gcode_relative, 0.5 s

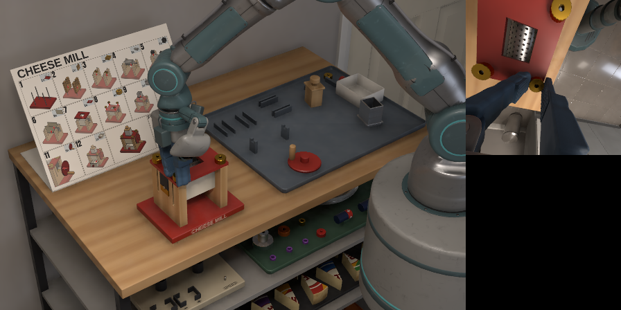R 376 429 153, -11 -1 -99, -99 -7 11, 24. Base. Camera -759 1073 1165, 67 -46 -59, -56 -83 1

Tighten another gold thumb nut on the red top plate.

G91 G1 X2.4 Y7.8 Z0.0 A0.4 B0.0 C-32.8 S0.0
